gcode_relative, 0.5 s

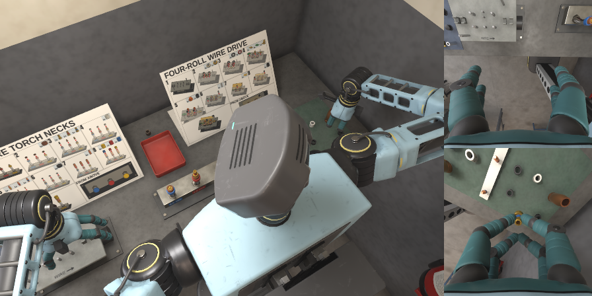R 289 -474 128, 1 0 -100, 52 -85 1, 5, tips 19 -10 130, 19 11 130, -19 6 130, -19 -5 130. L 243 373 333, 0 0 -100, 0 -100 0, 112, tips 19 66 131, 19 -66 131, -19 -66 131, -19 66 131. Base. Camera -88 165 1079, 45 -23 -86, -49 -87 -2

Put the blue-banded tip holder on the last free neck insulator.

T1 G91 G1 X12.4 Y94.5 Z22.3 A-0.2 B0.1 C20.4 S0.0
T1 M100 (thumb) 0.0 1.3 -1.2
T1 M100 (index) 0.0 -2.0 -2.0
T1 M100 (middle) 0.0 -2.2 -2.0
T1 M100 (ring) 0.0 2.1 -2.0
T2 G91 G1 X0.3 Y0.2 Z-0.2
